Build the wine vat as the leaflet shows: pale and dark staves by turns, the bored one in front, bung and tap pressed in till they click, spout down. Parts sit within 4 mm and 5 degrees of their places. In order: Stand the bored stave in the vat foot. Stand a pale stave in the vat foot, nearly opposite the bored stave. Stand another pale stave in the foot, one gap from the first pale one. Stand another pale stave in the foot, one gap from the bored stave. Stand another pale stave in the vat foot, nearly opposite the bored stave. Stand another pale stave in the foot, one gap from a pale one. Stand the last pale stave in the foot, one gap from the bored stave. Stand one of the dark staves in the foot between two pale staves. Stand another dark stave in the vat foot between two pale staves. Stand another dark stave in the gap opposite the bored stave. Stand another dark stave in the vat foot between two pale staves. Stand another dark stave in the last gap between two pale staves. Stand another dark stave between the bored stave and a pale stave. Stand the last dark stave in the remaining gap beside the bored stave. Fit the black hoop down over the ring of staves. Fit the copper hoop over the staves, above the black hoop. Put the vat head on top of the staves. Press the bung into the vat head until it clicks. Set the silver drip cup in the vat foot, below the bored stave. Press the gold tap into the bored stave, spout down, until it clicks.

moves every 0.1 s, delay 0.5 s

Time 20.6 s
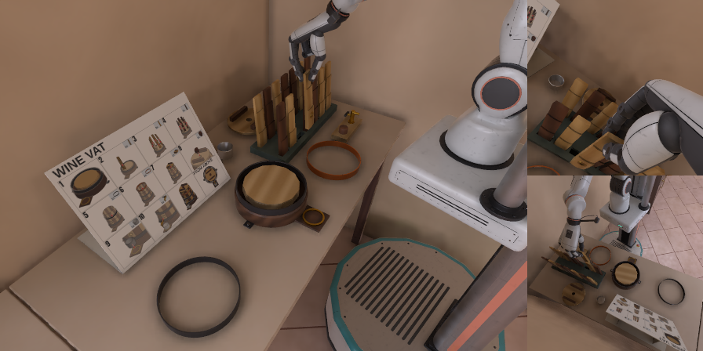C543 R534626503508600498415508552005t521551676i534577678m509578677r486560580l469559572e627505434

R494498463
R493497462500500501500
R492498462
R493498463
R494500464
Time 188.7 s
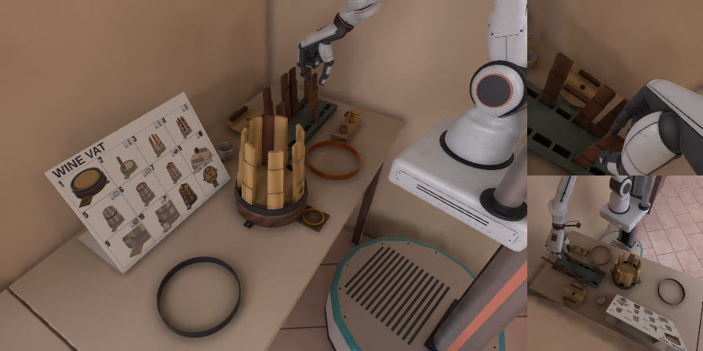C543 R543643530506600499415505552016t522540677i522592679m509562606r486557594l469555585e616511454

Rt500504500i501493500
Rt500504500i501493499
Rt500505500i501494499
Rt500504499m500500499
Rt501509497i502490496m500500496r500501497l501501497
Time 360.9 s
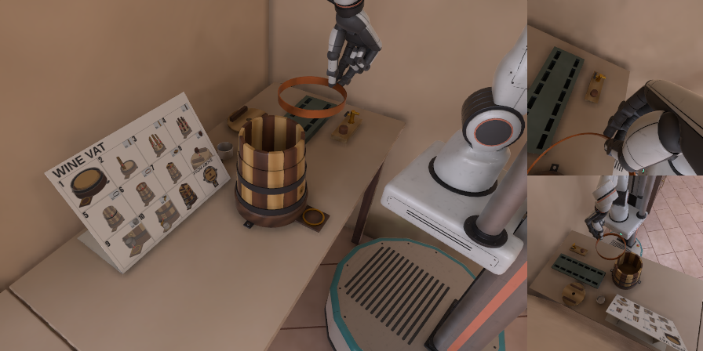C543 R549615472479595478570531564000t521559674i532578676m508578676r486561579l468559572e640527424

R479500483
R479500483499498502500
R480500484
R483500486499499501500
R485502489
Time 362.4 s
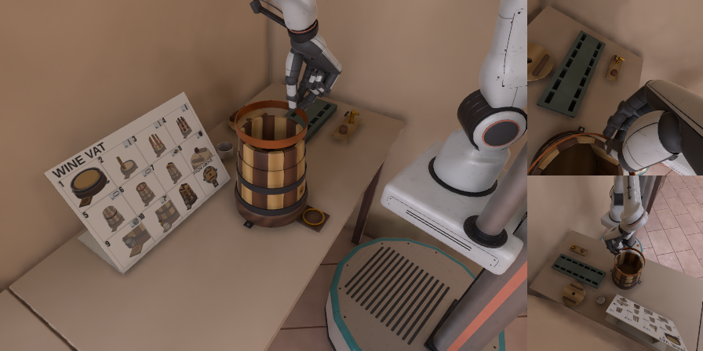C543 R523620451480595477567530568000t522559674i533578677m509578676r486561579l468559572e619529428

R501501500500500500500
R502503500
R502503499500500500500
R502503499501500499500
R501503499501500499500
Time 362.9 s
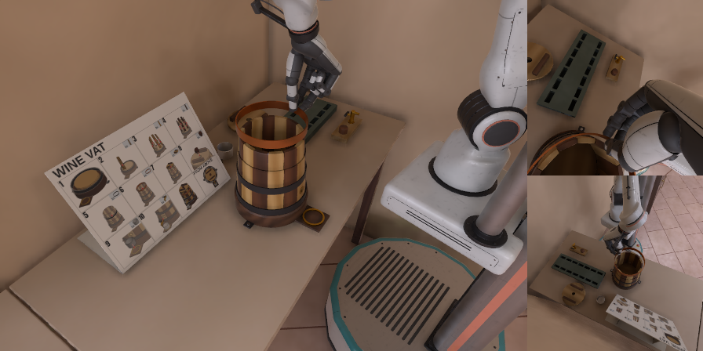C543 R523620451480595477567531568000t522559674i533578677m509578676r486561579l468559572e619529428

R500504499501500499500
R500504499501500498500
R500504499502500498500
R500504500502500499500
R501502500501500499500
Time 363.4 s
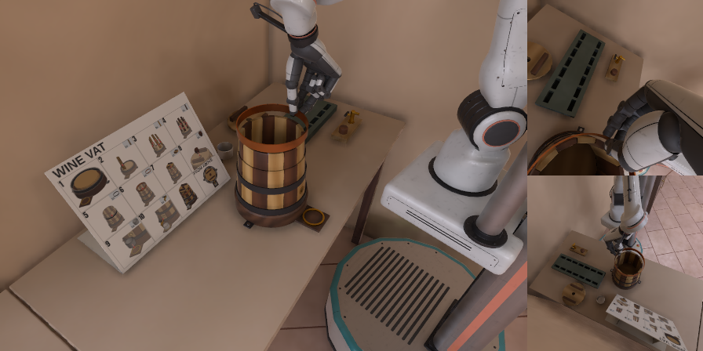C543 R523623451481596478567529569000t522559674i533578677m509578676r486561579l468559572e618529428

R501501500501500499500
R501501500
R501501501500500500500
hold
hold
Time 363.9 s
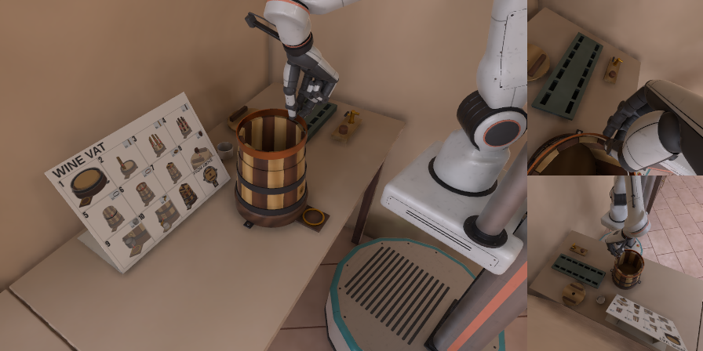C543 R523626450485597482568523569000t522559674i533578677m509578676r486561579l468559572e614530427

R501498500
hold
hold
hold
hold
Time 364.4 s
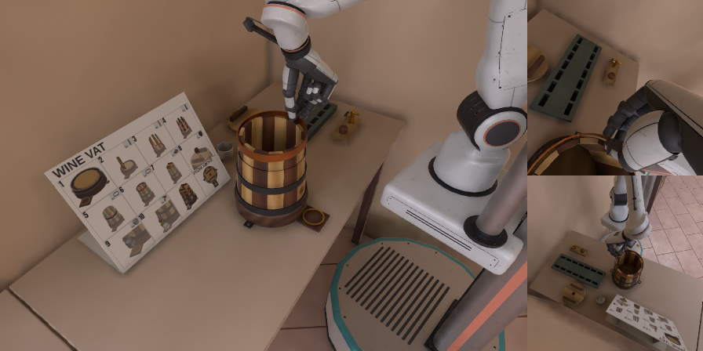C543 R523627450487598483568521570000t522559674i533578677m509578676r486561579l468559572e612530427

R502498501
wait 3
R501498500500500500500t502513495i499495498m499493496
Rt500499500i500499500m500499500
R501498500i500501500m500501500
Rt500500499i500502500m500502500
R501496501t500497500i500504500m500504500r500499501l500499501
R501494501t500488501i500511501m500511501r500498506l501498505
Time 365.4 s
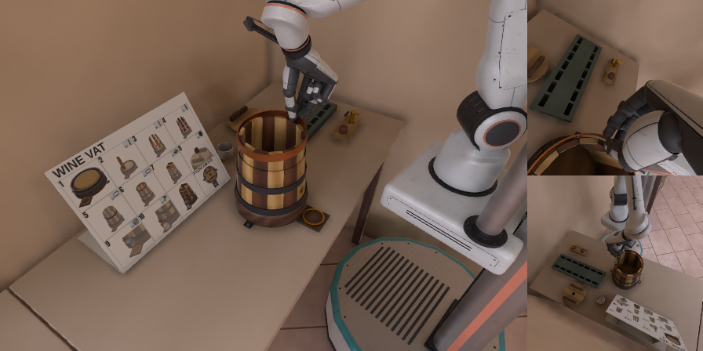C543 R523627450487598483568521570000t522559674i533578677m509578676r486561579l468559572e613530427

R502491500t500485502i500512501m501512502r500498505l501498504
R502488500t500488502r500498508l501498507
R501486500t500493501i500505501m500504501r500500505l501499505
R501486500r500500505l501500504
R501489500i500501500m500501500r500500503l501500502
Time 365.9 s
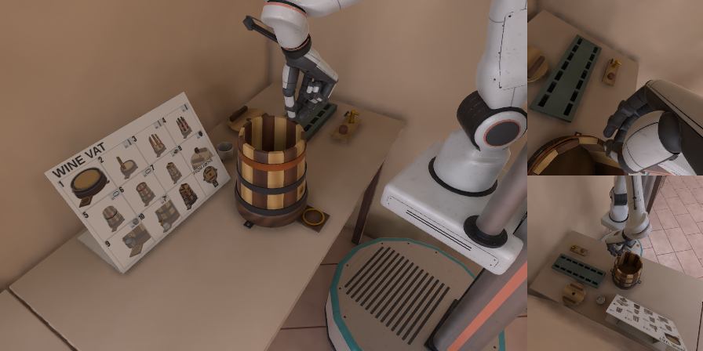C543 R523626450487598484568521570002t522557674i533580677m508580676r486561580l468559572e613530427

R501492500r500500503l500500502
R501496500r500500502l500500502
Rr500499502l500500502
hold
Rr500499501l501499501
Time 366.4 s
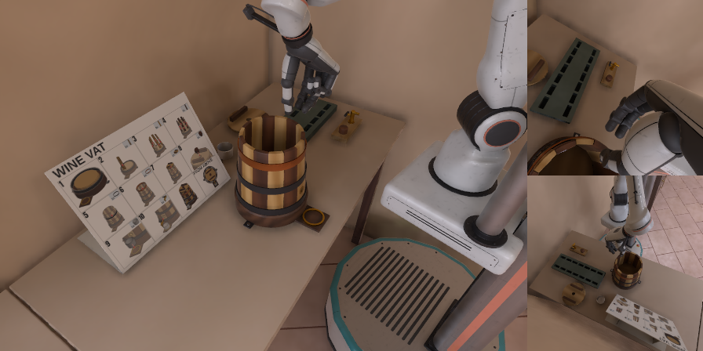C543 R523620450487598484568521570030t522541676i533593678m509592678r486559589l469556581e614530427

R501499501500499500500t500498500i500501500m500501500
R500499504500497500500
R499499507501495500500t500497500i500503500m500503500
R497500512501493500500m500503500
R496501516501490500500t500497500i500503500m500503500
R495500520502487499500t500496500i500504500m500504500
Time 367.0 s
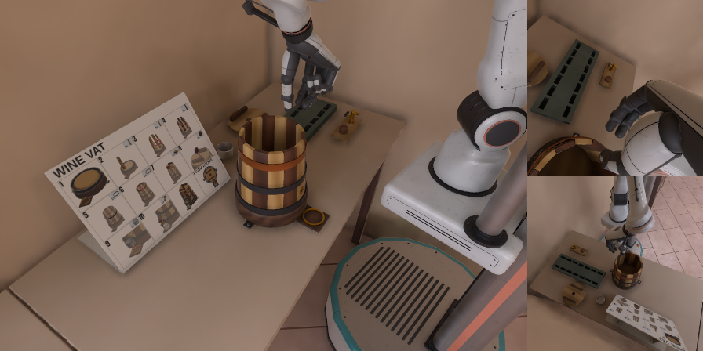C543 R523618450487598484568521570031t522540676i533593678m509593678r486557593l470556584e614530427

R493499523503484500500t500497500i500503500m500503500
R492499524503483500500t500494500i500506500m500506500
R493499524503483500500t500497500i500502500m500502500
R493499524503483500500t500493500i500506500m500506500
R494499524502484500500t500497500i500502500m500502500
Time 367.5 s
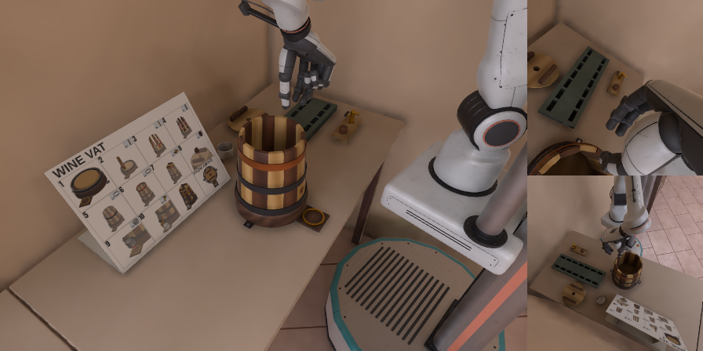C543 R521618456490598483558519579039t521536676i533596678m509597678r486557593l470555584e614530428

R494499524502484500500t500493500i500507500m500507500
R493500524503483501500t500498500i500502500m500502500
R493501524503484501500t500493500i500507500m500507500
R493501525503484501500t500498500i500502500m500502500
R492503525503483501500t500493500i500507500m500507500
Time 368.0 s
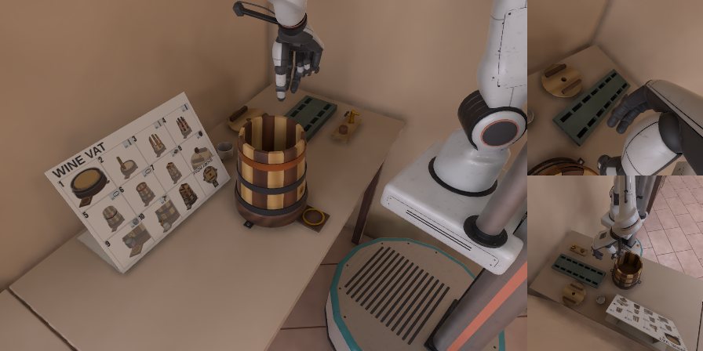C543 R516618469497599485530515594053t521529676i534603678m509604678r486557593l470555584e614530429

R491504525503483501500t500498500i500502500m500502500
R491506526503483501500t500493500i500507500m500506500
R492508526503484502500t500498500i500502500m500501500
R492510526503484502500t500493500i500507500m500507500
R491511526503484502500t500498500i500501500m500502500
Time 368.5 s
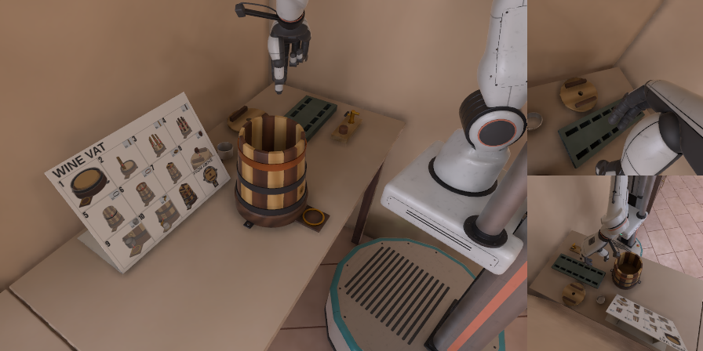C543 R511619482502599488499512599066t521523676i534610678m509610678r486557593l470555584e615530431

R490514527502484502500t501493500i500506500m500507500
R489518528502483502500t501498500i500501500m500502500
R488522529502483503500t500493500i500507500m500507500
R488524528502484503500t500498500i500502500m500501500
R489523528503485503500t500493500i500507500m500506500
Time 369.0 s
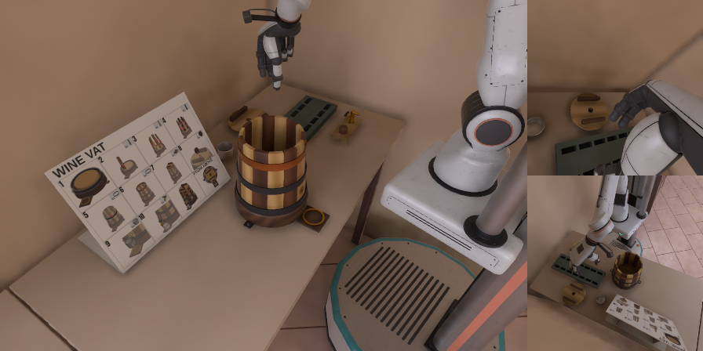C543 R505624496505600494468508594081t521515676i534618678m509618678r486557593l470555584e613530434

R489522527502485503500t500498500i500502500m500502500
R489523527502485503500t500493500i500507500m500507500
R489524528502485503500t500498500i500502500m500502500
R489525527502486503500t500493500i500507500m500507500
R489527525502488503500t500498500i500502500m500502500
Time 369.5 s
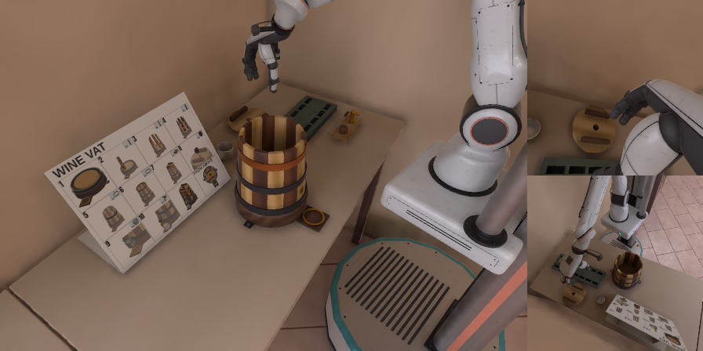C543 R498635510506600498439505579093t521509677i534624678m509624678r486557593l470555584e607533441

R489530520501491503500t500493500i500507500m500507500
R490533517501494503500t500490500i500509500m500510500
R492532512501497502500i500509500
R495529507
R496524504500500502500
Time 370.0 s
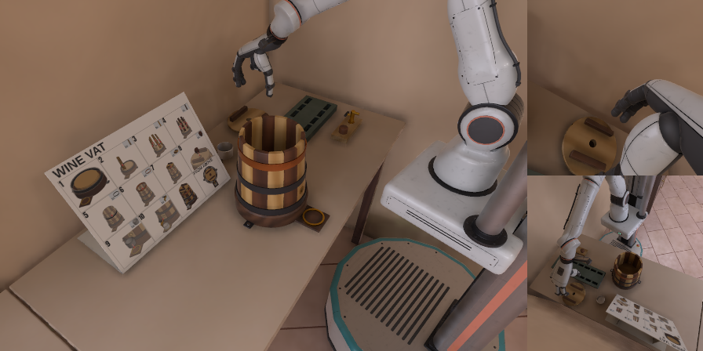C543 R491649525503600502419502559109t521501677i534632678m509631678r486557593l470555584e598540453

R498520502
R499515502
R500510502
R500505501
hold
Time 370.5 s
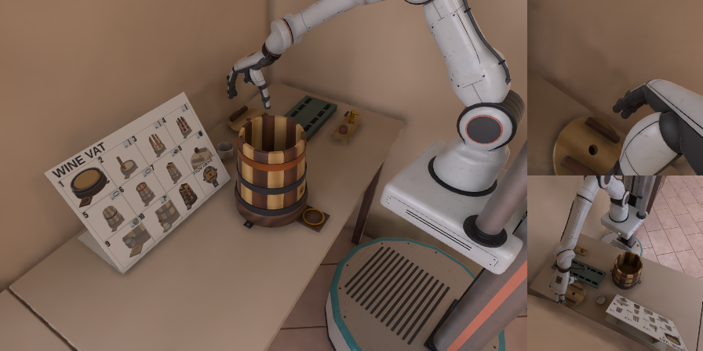C543 R486665532502600503414500552130t521491677i534642678m509642678r486557593l470555584e589549463

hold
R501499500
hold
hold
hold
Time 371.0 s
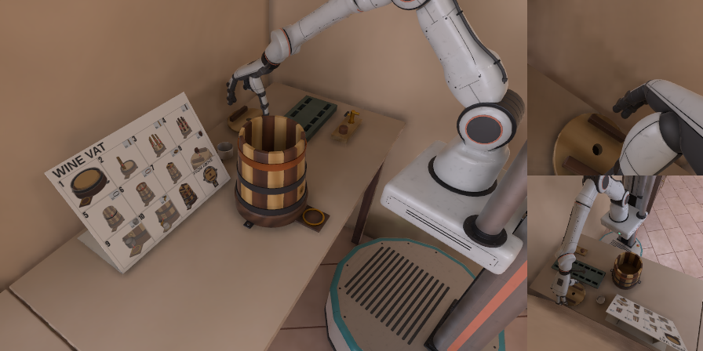C543 R486672533501600503414499552130t521491677i534642678m509642678r486557593l470555584e586553465

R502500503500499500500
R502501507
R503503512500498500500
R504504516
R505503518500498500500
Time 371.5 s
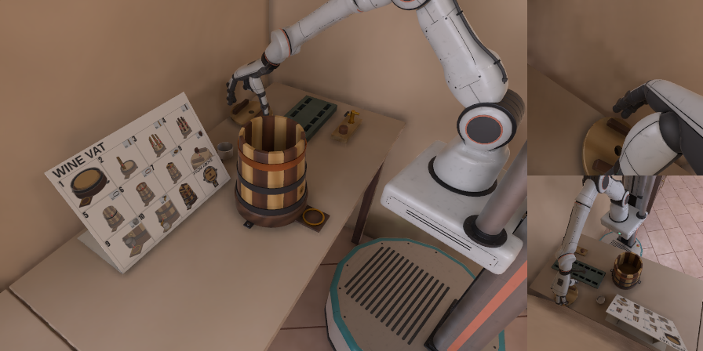C543 R485672533500600503415499552130t521491677i534642678m509642678r486557593l470555584e586553465

R504502517500498500500
R503503515500498501500
R502503512501498501500
R501502508
R502500505500499500500
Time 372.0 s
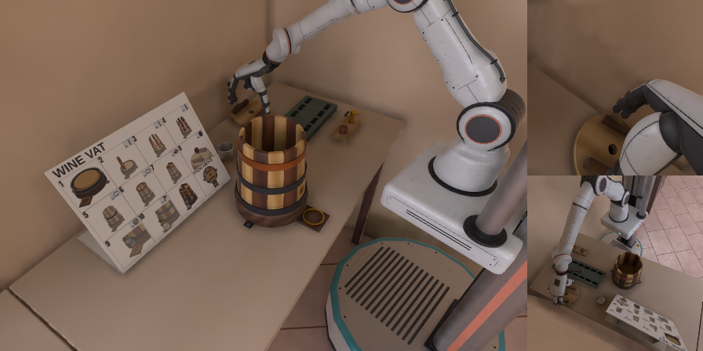C543 R487674539501600503413499549130t521491677i534642678m509642678r486557593l470555584e586555468

R502500503
hold
hold
hold
R501500499
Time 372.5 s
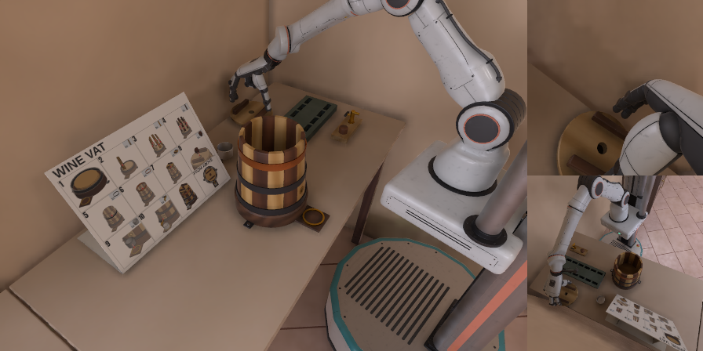C543 R487676545501600503411499546130t521491677i534642678m509642678r486557593l470555584e585559473

R501501500
R501503500t500501500i500499500m500499500
R501503500
R501504499i500501500m499500500
R502504500i500499500m500499500
R502504500t500501500i500499500m500499500
R501504501t500503501i500499500
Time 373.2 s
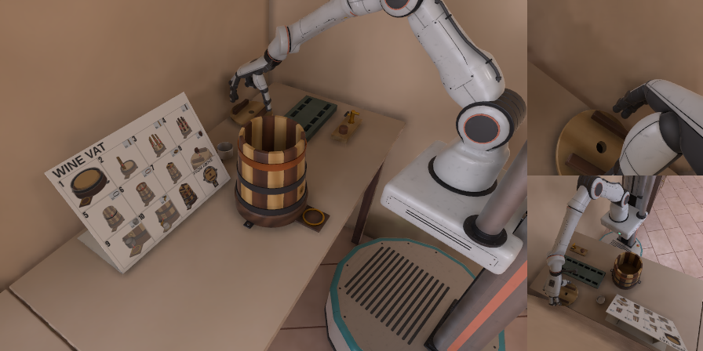C543 R487676546501600503411499546130t521491677i534642678m509642678r486557593l470555584e585560474

R500504500t500501500
R500504500t500501500
R501504499t500504500i500498500m500497500r500500499l500500499
R501504500t500499500i500499500m500499500r500500501l500500501
R501502500r500500501l500500501
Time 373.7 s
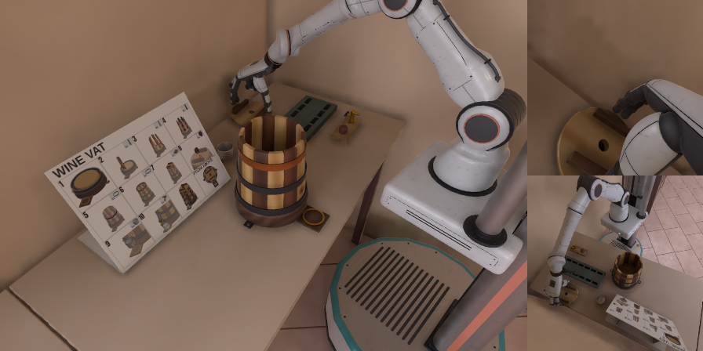C543 R488679546501600503411499546127t521492677i534640678m509641678r486557593l470555584e585561474

R501501500m500501500
hold
hold
R501498500
hold
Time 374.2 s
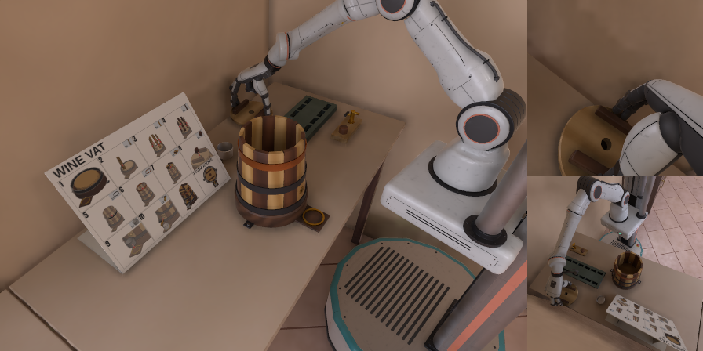C543 R488682546501600503411499546122t521496677i534639678m509639678r486557593l470555584e584562475

hold
Rt500501500i500499500m500499500
Rt500504500i500496500m500495500
Ri500496500
Rt500504500i500496500m500495500
Rt500503500i500496500m500495500
Rt500503500i500496500m500495500
Rt500503500i500496500m500495500
Rt500503500i500496500m500500499
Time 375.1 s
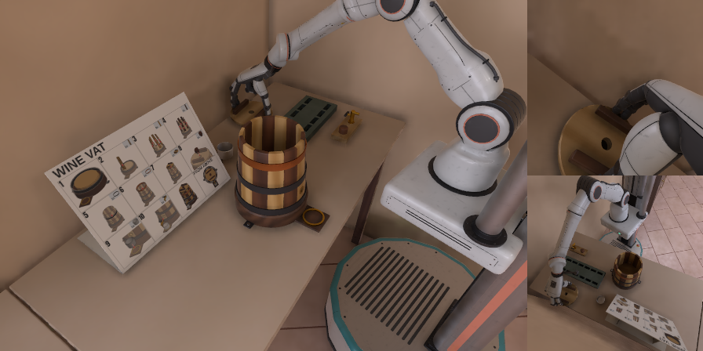C543 R488682546501600503411499546122t521494677i534638678m509638678r486557594l470555585e584563475

Rt500498500i500501500m500501500
Rt500507501i500498500m500496500r500500498l500500499
Rt500517501i500493501m500491500r500500496l501500496
Rt501527500i499487500m500486499r500500496
Rt501525500i499488501r500500496l501501496
Rt501525500i499487501m500486499r500500496l501501496
R501498500r500500496
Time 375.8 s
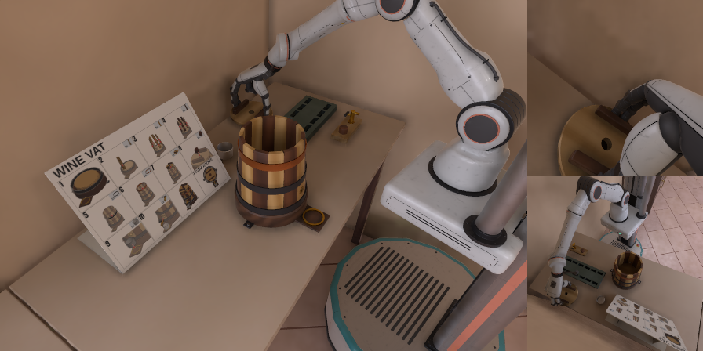C543 R488682546501600503411499546110t521500677i534631678m509632677r486557594l470555585e584563475

R501497500r500501496l500501497
R501495499r500501496l500501497
R502493499
R502492499r500501496l500501497
R501492500
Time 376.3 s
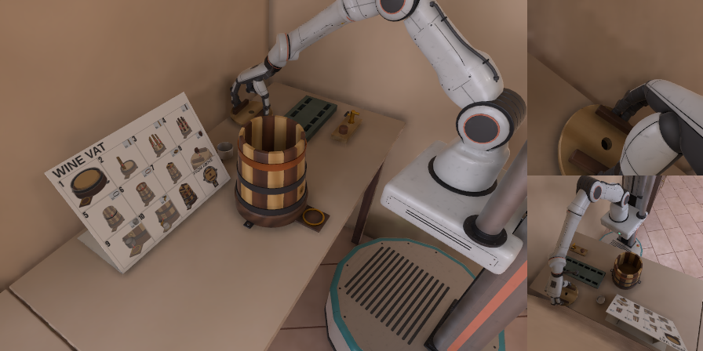C543 R488682546501600503411499546106t521502677i534630678m509630678r486557588l470556580e584563475

R501490499
R501490498r499502498l500501498
R502491498
R502494499
R502496500
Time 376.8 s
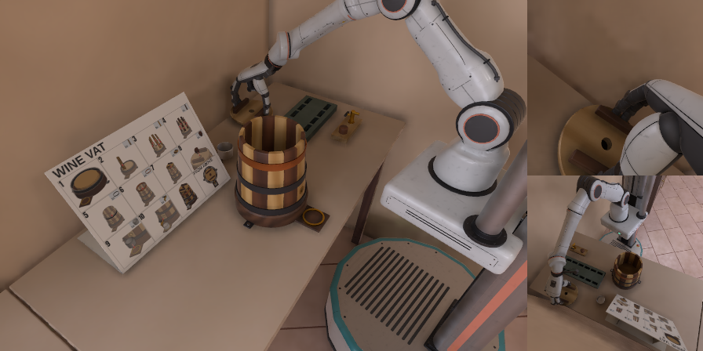C543 R488680546501600503411499546106t522502677i534630678m509630678r486558583l470558575e584561475

hold
R501498500
hold
hold
R502494499
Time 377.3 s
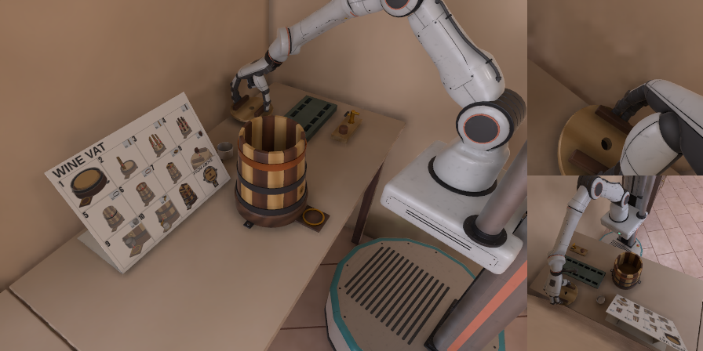C543 R488677546501600503411499546106t522502677i534630678m509630678r486560580l469559572e585559474

R503491497
R504487496
R504484494500501500500
R504479494
R505476492
R506473490
R507469487
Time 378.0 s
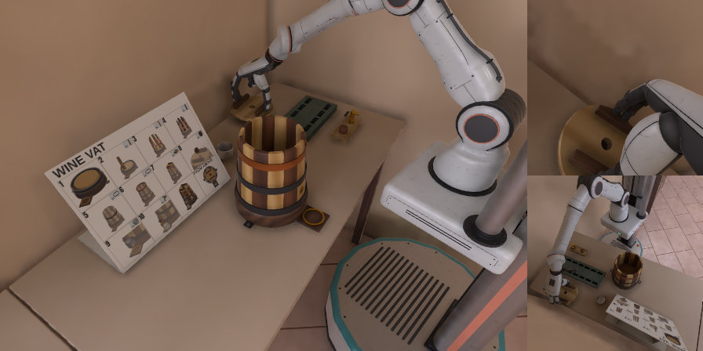C543 R489675545501600503411499546106t522502677i534630678m509630678r486560580l469559572e586558473

R506469485
R505469485499500500500
R506470484499501500500
R507470484
R506470483
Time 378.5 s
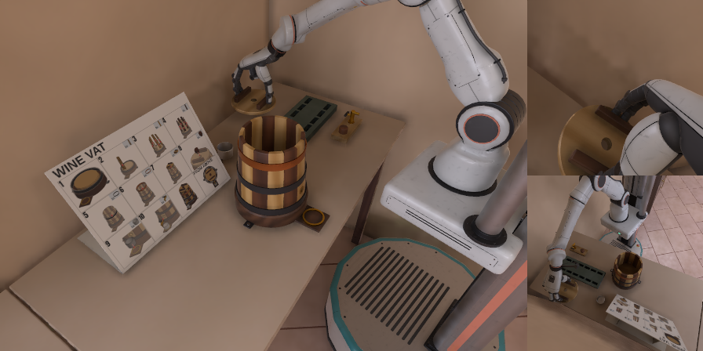C543 R491665541500600504412499547106t522502677i533630678m509630678r486560580l469559572e590551468

R506470481
R506471479
R506473476
R506477476499501499500
R507478475
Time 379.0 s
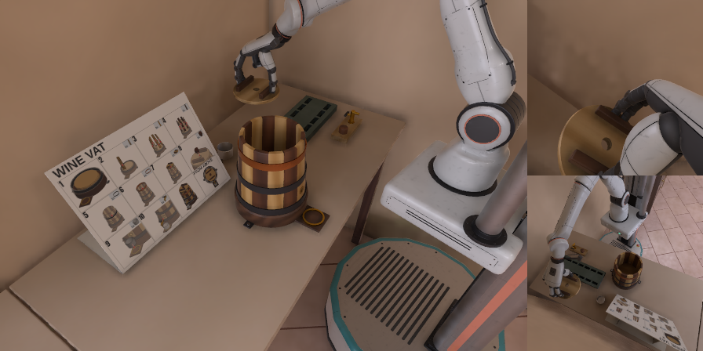C543 R494649533500600503412498548106t522502677i533630679m509630678r486560580l469559572e598542459

R506478476
R505477478500500500500
R506476477
R507475477
R507476476499501499500
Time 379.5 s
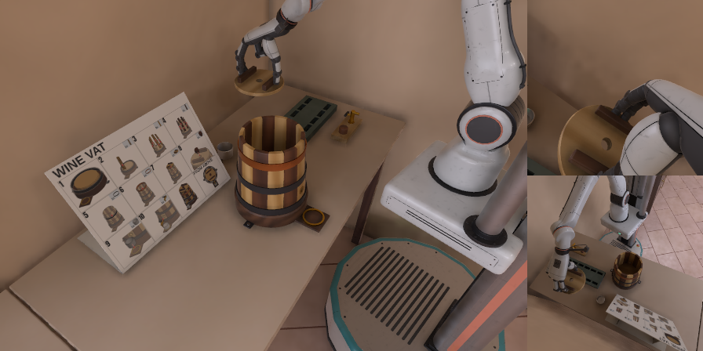C543 R497635522500600503413498549106t522502677i533630679m509630678r486560580l469559572e606535449

R506477475
R506479473
R505481472
R505483472500500500500
R505485471
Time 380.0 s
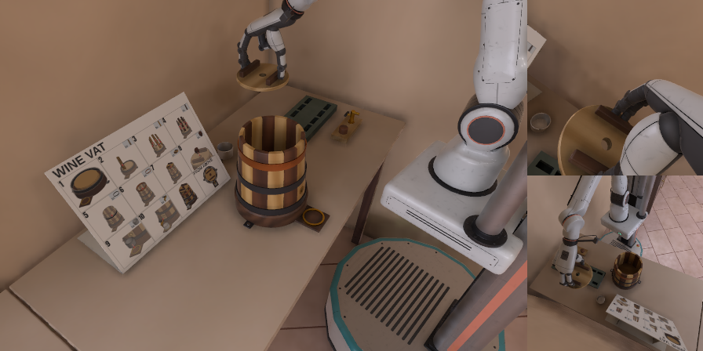C543 R500623509500600503413498549106t522502677i533630679m509630678r486560580l469559572e615531440

R504488470
R503492469499500499500t499525500i500488500r500501499
R503496467
R503498467499501500500
R503499466
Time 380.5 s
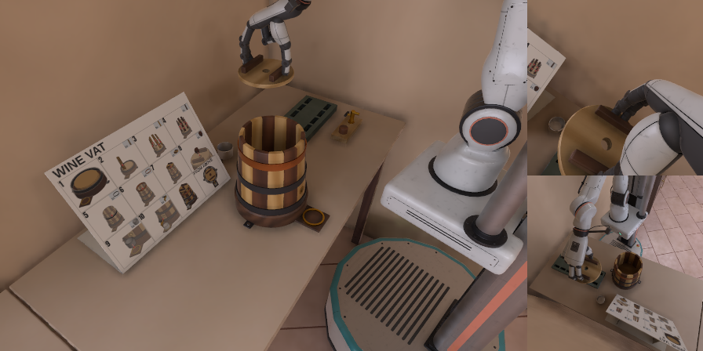C543 R502613494500600504414498550106t522502677i533630679m509630678r486560580l469559572e624528433

R502500466
R502500467
R503500467t502525500
R503499467
R503501467
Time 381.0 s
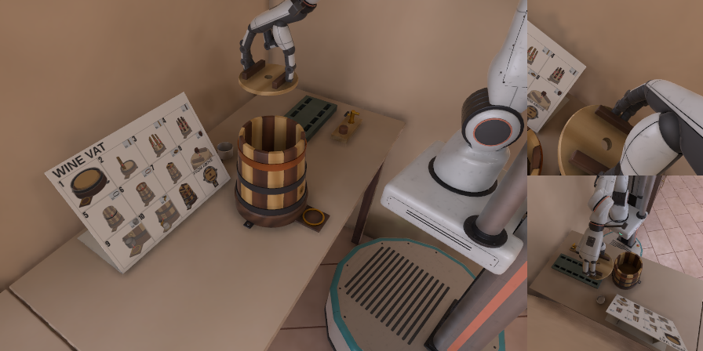C543 R503610477500600503414498551106t520502677i534629678m509630678r486561579l469559572e631527428

R501501468
R500501469
R502501468
R504501467
R504502470499501500500
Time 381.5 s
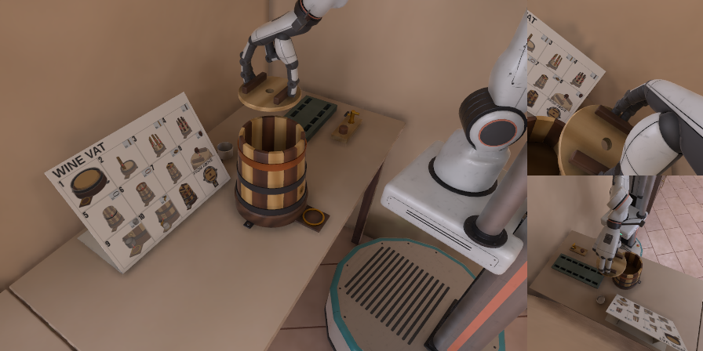C543 R504611459500600504414498552106t521502677i534629678m509630678r486561579l469559572e637527426

R503503476
R503507483
R502510491
R501510497
R501507500
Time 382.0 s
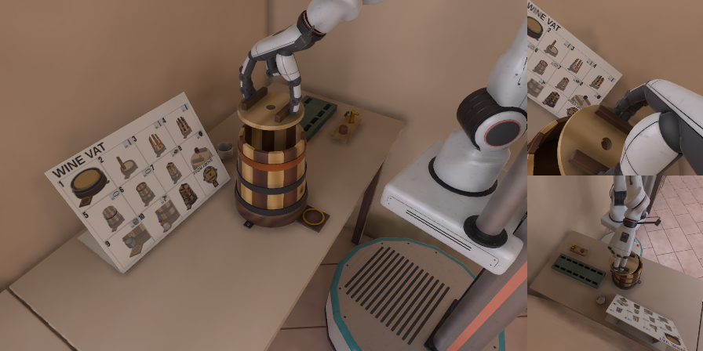C543 R505612441500600503414498552106t521502677i534629678m509630678r486561579l469559572e639527426

R502503502
R501500501
hold
hold
hold
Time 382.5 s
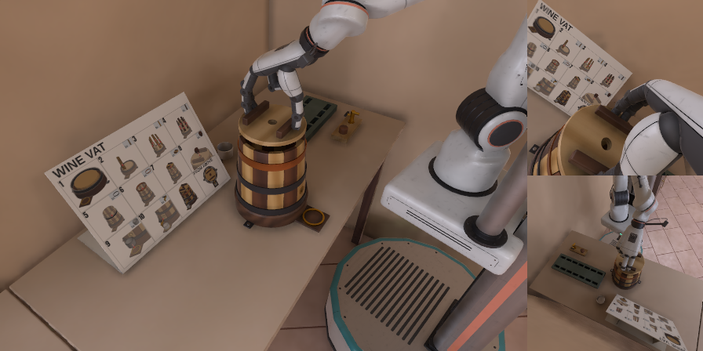C543 R506617433500600503415498552106t521502677i534629678m509630678r486561579l469559572e638527426

R502499501
R502500502t502525500m499487499
R501501502
R501502502500500499500
R501503502
R501503501
